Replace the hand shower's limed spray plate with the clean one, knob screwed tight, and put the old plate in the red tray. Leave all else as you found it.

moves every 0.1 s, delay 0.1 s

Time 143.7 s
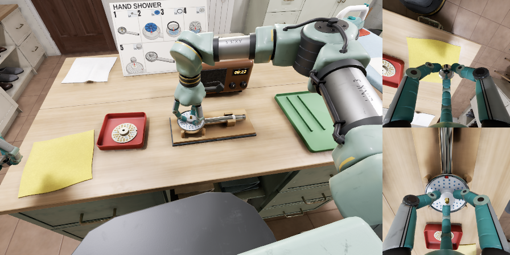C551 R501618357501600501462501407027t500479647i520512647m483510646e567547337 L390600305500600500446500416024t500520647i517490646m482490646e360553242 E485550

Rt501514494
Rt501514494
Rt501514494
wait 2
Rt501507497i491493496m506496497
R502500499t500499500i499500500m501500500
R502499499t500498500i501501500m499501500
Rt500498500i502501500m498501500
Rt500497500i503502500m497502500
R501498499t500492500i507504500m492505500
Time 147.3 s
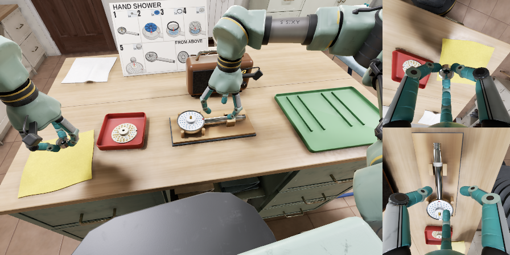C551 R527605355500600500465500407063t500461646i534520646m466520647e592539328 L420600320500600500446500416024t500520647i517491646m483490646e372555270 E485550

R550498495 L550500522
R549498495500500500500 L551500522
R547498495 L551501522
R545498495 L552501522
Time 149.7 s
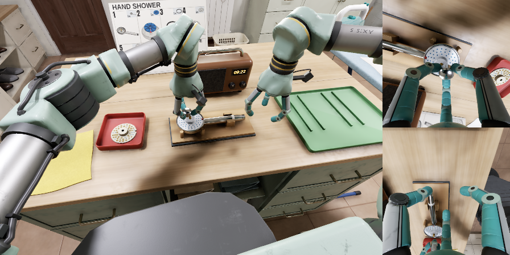C551 R558605352500600500465500406063t500461646i534520646m466520647e615541312 L498610356500600499446499416024t500520646i517490646m482490646e445558310 E485550

hold
hold
hold
hold
hold
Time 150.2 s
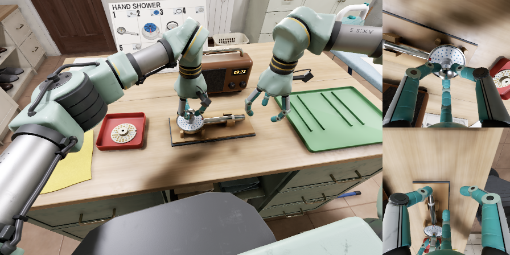C551 R558605352500600500465500406063t500461646i534520646m466520647e615541312 L500611357500600500446500416024t500520646i517490646m482490646e448559310 E485550

R499498499 L499499498
R498498499 L498499498
hold
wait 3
L499499498
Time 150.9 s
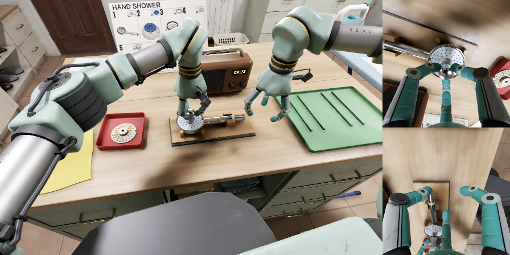C551 R557605352500600500465500406063t500461646i534520646m466520647e615540312 L500612356500600500446500416024t500520646i517490646m482490646e447559310 E485550

L499500499
L499502499
L499503499
L499503499
L499503498
L499503498
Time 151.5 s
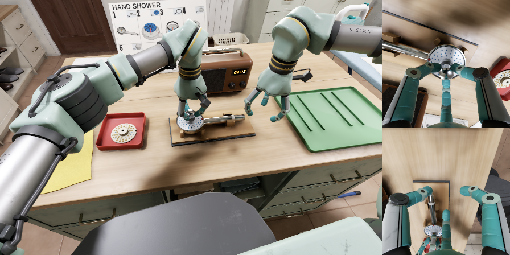C551 R557605352500600500465500406063t500461646i534520646m466520647e615540312 L500613357500600500446500416024t500520646i517490646m482490646e447559310 E485550

hold
L499502498
hold
L500501498
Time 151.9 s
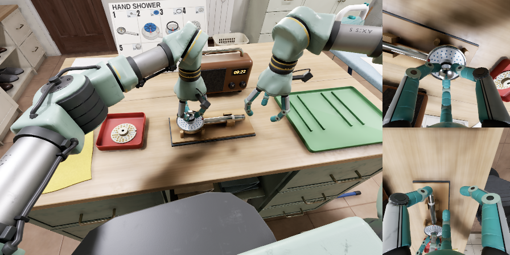C551 R557605352500600500465500406063t500461646i534520646m466520647e615540312 L500614357500600500446500416024t500520646i517490646m482490646e447560310 E485550

L500501498
L500501498
L499501498
hold
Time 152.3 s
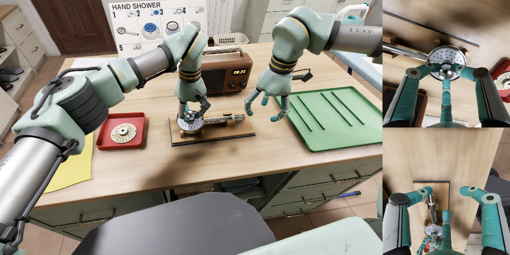C551 R557605352500600500465500406063t500461646i534520646m466520647e615540312 L500615357500600500446500416024t500520646i517490646m482490646e447561310 E485550

L499500499
hold
hold
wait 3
L499499498500520500500
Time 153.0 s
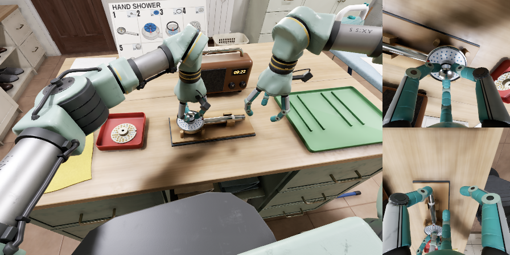C551 R557605353500600500465500406063t500461646i534520646m466520647e615540312 L500615357500600500446500416024t500520646i517490646m482490646e447561310 E485550

L499500498500540500500
L499499498500558500500
L499499498500566500500
L499499499500569500500
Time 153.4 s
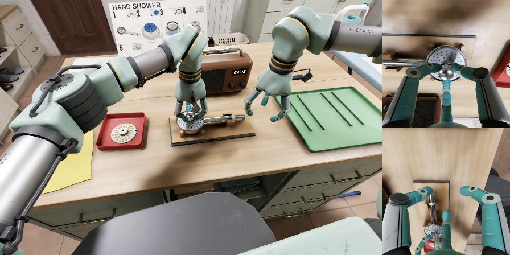C551 R557605352500600500465500406063t500461646i534520646m466520647e615540312 L500615357500600500418500442024t500520646i517490646m482491646e447559310 E485550

L498499499500570500500i491508495m511506495
L498499499500570500500
L498499499500570500500
L499499499500570500500m511506495
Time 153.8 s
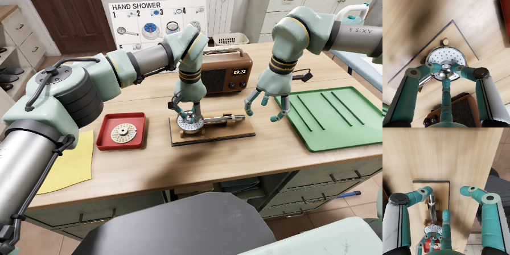C551 R557605352500600500465500406063t500461646i534520646m466520647e615540312 L500615357500600500401500511024t500520646i517490646m482490646e447556310 E485550

L499499499500570500500e503495500
L499499498500570499500i489508495m512507495
L499500499500570499500t500490496i490508495m511507495
L499499498500571500500
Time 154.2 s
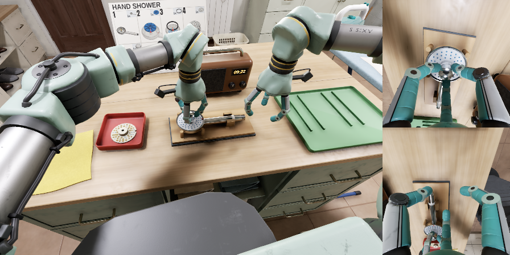C551 R557605352500600500465500406063t500461646i534520646m466520647e615540312 L500615357500600500432500574024t500520646i517490646m483490646e447553310 E485550

L499500499500571500500i489508494m512507494
L499499499501571500500t500488495i488509493m514508493
L499499499500570500500t500487494i486510492m515509492
L499499499500570500500i485510492m516509492
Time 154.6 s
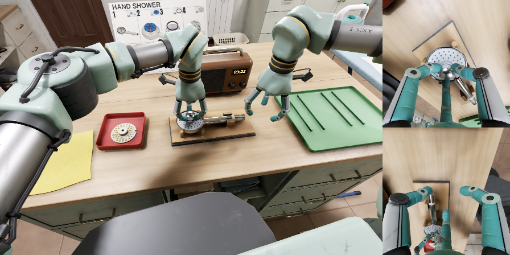C551 R557605352500600500465500406063t500461646i534520646m466520647e615540312 L500615357500600500499500600024t500519646i517490646m483490646e447550310 E485550

L499499499500570500500t500489495i488509494m513508494
L499499499500571500500t500490496i490508495m512507495
L499499498500571500500t500489495i488509494m514508493
L499499498500571499500t500490496i490508495m513507494
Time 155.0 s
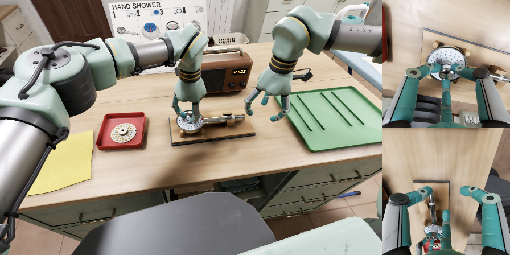C551 R557605352500600500465500406063t500461646i534520646m466520647e615540312 L500615357500600500566500575024t500520646i517490646m482490647e448547310 E485550

L499499498500570499500t500489495i488509494m514508493
L500499499500570499500t499487494i487510493m516509492
L500499498500570500500t499488495i488509494m514508493
L500499498501571500500t499490496i490508495m512507494
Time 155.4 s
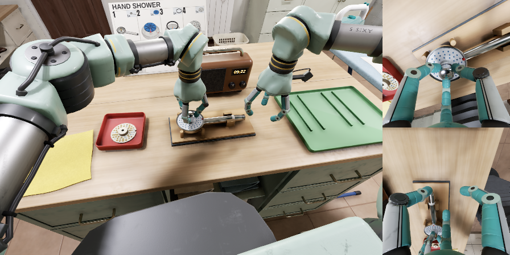C551 R557605352500600500465500406063t500461646i534520646m466520647e615540312 L500615357500600500599500513024t500520646i517490646m482490646e448545310 E485550

L500499498501571500500t499488495i488509494m514508493
L499499498500571500500t499490496i491508495m512506495e503502500
L499500498500570500500i490508494m512507494
L499500498500570500500t499488495i488509494m514508493
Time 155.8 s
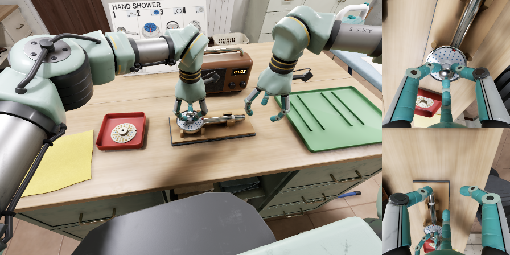C551 R557605352500600500465500406063t500461646i534520646m466520647e615540312 L500615357500600500582500443024t500520646i517490646m482490646e449544310 E485550

L499500498500570500500t499490496i490507495m511506495
L499500498500571500500m512507494
L499500498500567500500t499488495i488509494m514508493
L499500498500550500500t499487494i486510492m515509492
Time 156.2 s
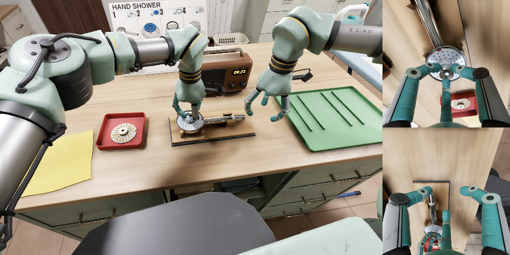C551 R557605352500600500465500406063t500461646i534520646m466520647e615540312 L500615357500600500524500403024t500520646i517490646m482490646e449544309 E485550

L499499498500530500500t499486494m516509492
L499499498500514500500
hold
hold
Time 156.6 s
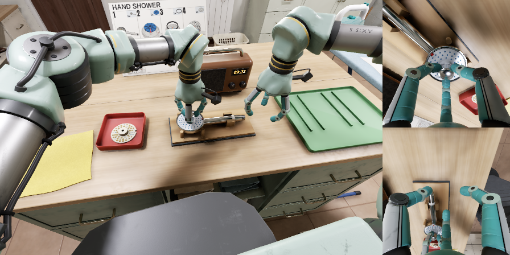C551 R557605352500600500465500406063t500461646i534520646m466520647e615540312 L500615357500600500489500401023t500519646i517490646m483490646e449543309 E485550

hold
Lt499491496i490507495m511506495
Lt500493497i493506496m508505496
L499499499t500498499i497502499m503502499
L499498499t500501500i501500500m499500500
Lt500502500i501499500m498499500
L499499499500496500500t500503500i503499500m497498500
L499499499500478500500t500504500i503498500m497498500
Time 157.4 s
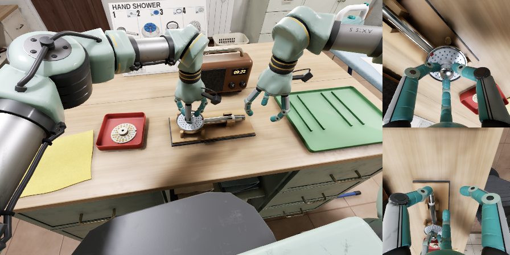C551 R557605352500600500465500406063t500461646i534520646m466520647e615540312 L500615357500600500488500401027t500522647i519489646m481489647e449543309 E485550

L499499498500457500500t500508500i507496500m494496500
L499498498500440500500t500506500
L499498498500431500500
L499499498500427500500m498499500
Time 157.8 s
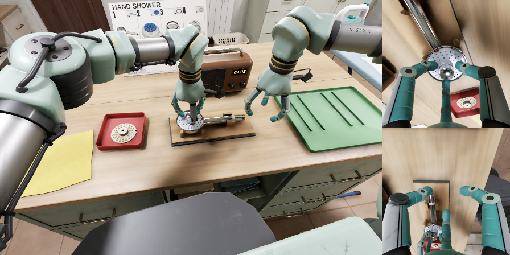C551 R557605352500600500465500406063t500461646i534520646m466520647e615540312 L500615357500600500529500404042t500529647i525486646m475485647e449543309 E485550

L499499498500425500500
L499499498500425500500
L499499498501425500500e500510501
L499499498501425500500
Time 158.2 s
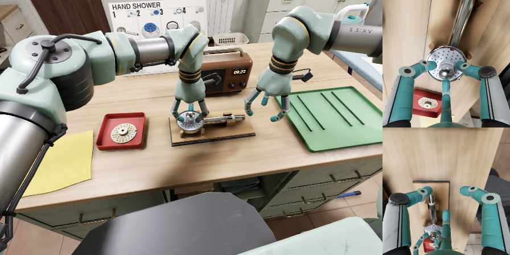C551 R557605352500600500465500406063t500461646i534520646m466520647e615540312 L500615357500600499587500451044t500530647i526485646m474485647e449544309 E485550

L499499498501425500500
L499498499500425500500
L499498499500425500500
L500498498500425500500
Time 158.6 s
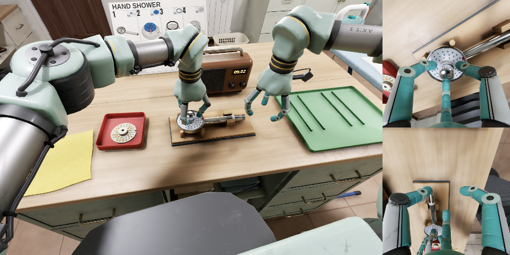C551 R557605352500600500465500406063t500461646i534520646m466520647e615540312 L500615357500600500596500527044t500530647i526485646m474485647e448546310 E485550

L500499498500425500500
L500499498500425500500
L499499498500425500500
L499498498500425500500e502512501
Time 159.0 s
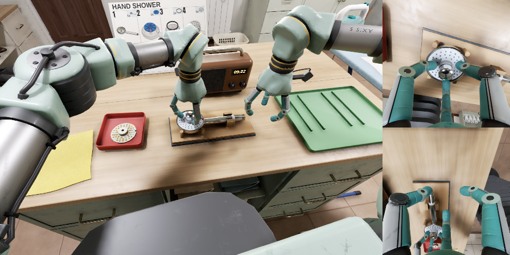C551 R557605352500600500465500406063t500461646i534520646m466520647e615540312 L500615357500600500550500586044t500530647i526485646m474485647e448548310 E485550

L499499498500425500500
L499499498500425500500
L499499498500425500500
L499499498500425500500
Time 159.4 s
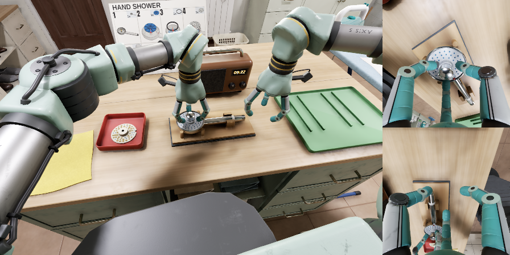C551 R557605352500600500465500406063t500461646i534520646m466520647e615541312 L500616357500600500475500597044t500530647i526485646m474485647e447551310 E485550

L499498498500425500500
L499499498500425500500
L499499498500425501500
L499499498500425501500
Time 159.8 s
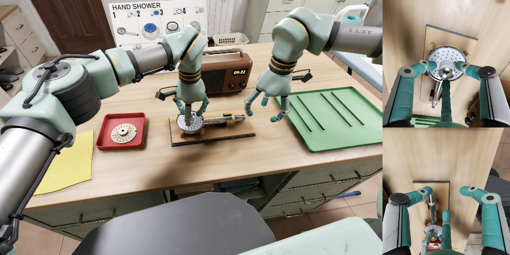C551 R557606352500600500465500406063t500461646i534520646m466520647e615541312 L500616357500600500414500552044t500530647i526485646m474485647e447554310 E485550

L499498499500425500500
L499499498500425500500
L499499498500425500500e504516499
L499499499500425500500
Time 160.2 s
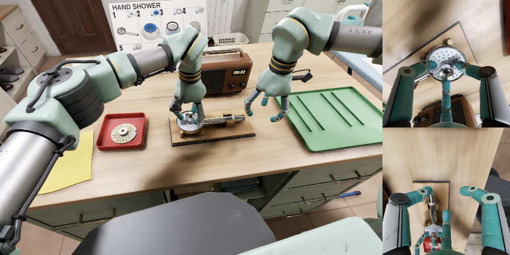C551 R557605352500600500465500406063t500461646i534520646m466520647e615541312 L500616357500600500403500477044t500530647i526485646m474485647e447556310 E485550

L499499498500428500500
L499498499500446500500
L499498498
hold
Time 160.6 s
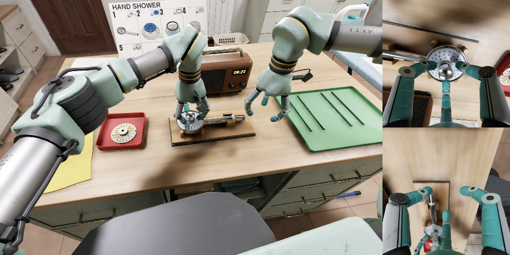C551 R557605352500600500465500406063t500461646i534520646m466520647e615540312 L500615357500600500436500423044t500530647i526485646m474485647e447560310 E485550

L499498498500495500500
hold
hold
Lt500496500i497502500m504502500
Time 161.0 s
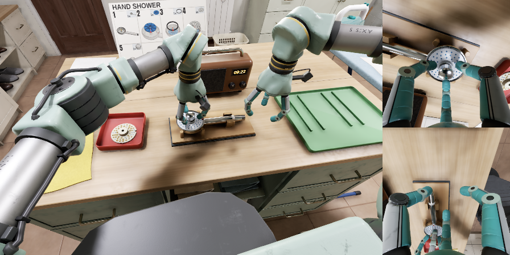C551 R557605352500600500465500406063t500461646i534520646m466520647e615540312 L500615357500600499446499416044t500530647i526485646m474485647e447561310 E485550

L500499498501500500500t500495500i496502500m504503500
Lt500495500m504503500
Lt500495500i496502500m504503500
Lt500495500i496502500m504502500
Lt500495500i496502500m505502500
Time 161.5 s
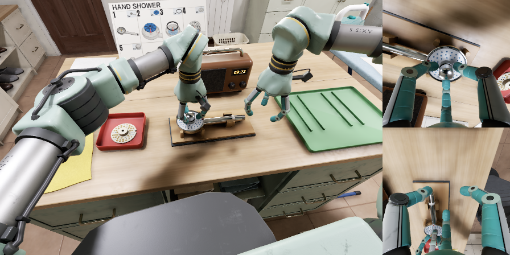C551 R557605352500600500465500406063t500461646i534520646m466520647e615540312 L500615357500600500446500416035t500525647i523487646m478488647e447561310 E485550

Lt500495500i496502500m505502500
Lt500500499i496502500m505503500
Lt500498499i500501500m502501499
L499499499t500493497i494504497m507505496
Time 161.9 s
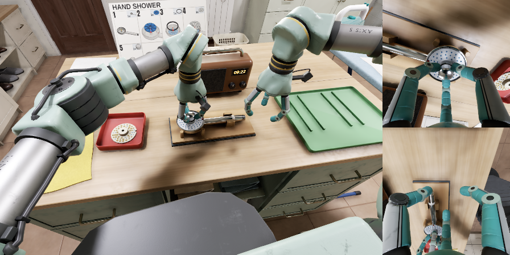C551 R557605352500600500465500406063t500461646i534520646m466520647e615540312 L500615357500600500446500416027t500521647i519489647m482489648e447561310 E485550

Lt500487495i488507493m513508492
Lt500485493i484509491m517510490
Lt500486494m516510491
Lt500490496i490506495m511507495
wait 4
L499498498500503500500
L499498498500521500500
L499498498500543500500
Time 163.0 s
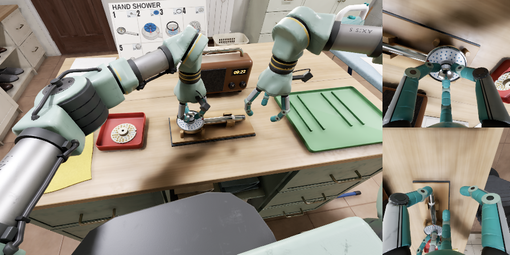C551 R557605352500600500465500406063t500461646i534520646m466520647e615540312 L500616357500600500445500417024t500520646i518490646m483490646e447561310 E485550

L499498499500561500500
L499499499500570500500
L499499498500573500500
L499499498500574500500
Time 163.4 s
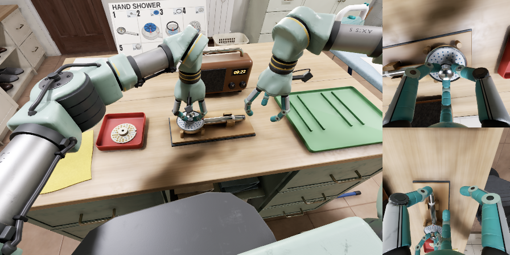C551 R557605352500600500465500406063t500461646i534520646m466520647e615540312 L500616357500600500408500461024t500520646i518489646m483490647e447558310 E485550

L499499498500575500500
L499499498500575500500m512507494
L499499498500575500500t500489495i488508494m514508493
L499499498500575500500t500488495i487509493m515509492
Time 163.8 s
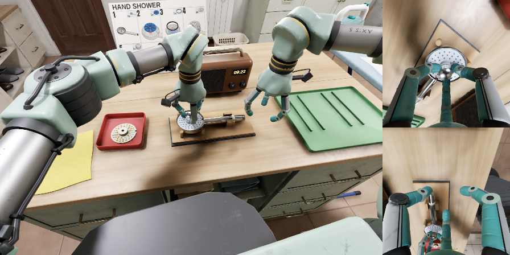C551 R557605352500600500465500406063t500461646i534520646m466520647e615540312 L500616357500600500407500536024t500519646i517489646m482490647e447554310 E485550

L499499498500575500500t500487494i486510492m517510491
L499499498500575500500e504494500
L499498498500575500500m517509491
L499499499500575500500
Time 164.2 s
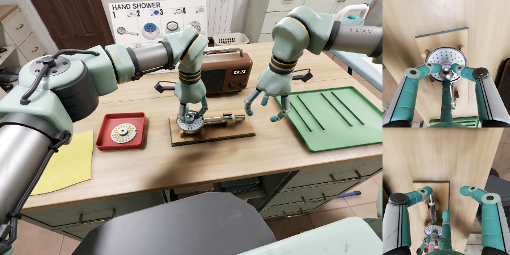C551 R557605352500600500465500406063t500461646i534520646m466520647e615540312 L500616357500600500459500591024t500519646i517489646m483490646e447551310 E485550

L499499499500575500500
L499499499500575500500
L499498499500575500500
L499499499500575500500
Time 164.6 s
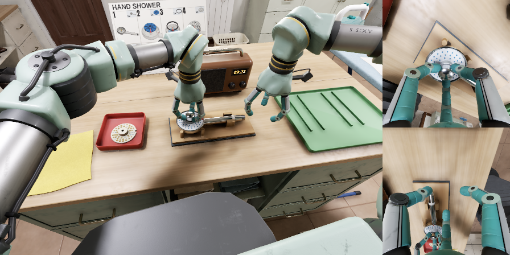C551 R557605352500600500465500406063t500461646i534520646m466520647e615540312 L500616357500600500534500594023t500519646i517490646m483490646e447549310 E485550

L499499499500575500500
L499499498500576500500
L499499498500576500500e503499499
L499499498500576500500
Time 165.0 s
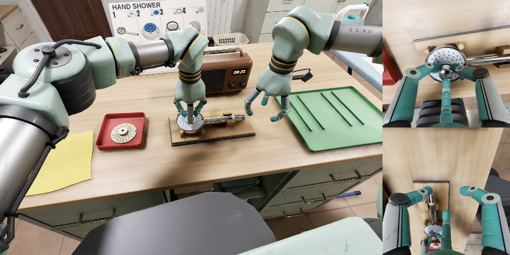C551 R557605352500600500465500406063t500461646i534520646m466520647e615540312 L500616357500600500590500543023t500519646i517490646m483490646e448547310 E485550

L499499498500575500500
L499499498500575500500
L499499498500575500500
L499499498500575500500
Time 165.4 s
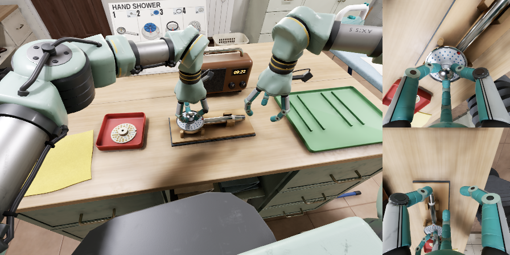C551 R557605352500600500465500406063t500461646i534520646m466520647e615540312 L500616357500600500594500467023t500519646i517490646m483490646e448545310 E485550

L499499499500575500500
L499499499500575499500
L499499498500575499500
L499499498500572499500
